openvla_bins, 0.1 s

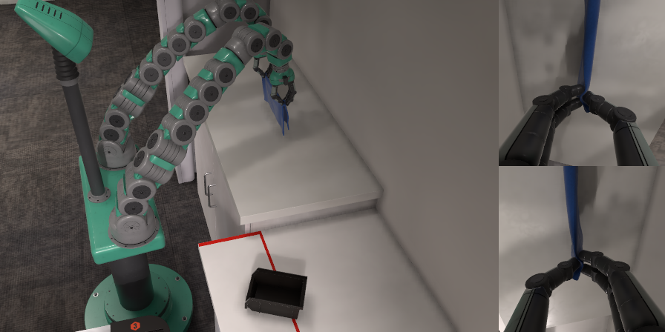R 136 -251 1843, 15 70 70, 94 -33 13, 0, tips 0 -11 146, 12 3 147, -12 4 147. L 68 -383 1993, 12 71 69, -94 30 -15, 0, tips 0 9 146, 12 -5 147, -12 -6 147. Camera 1298, 2 -75 -66

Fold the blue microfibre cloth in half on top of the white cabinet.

128 128 128 129 129 129 0 128 128 128 128 128 128 128 128 128 128 128 128 128 128 128 0 128 128 128 128 128 128 128 128 128
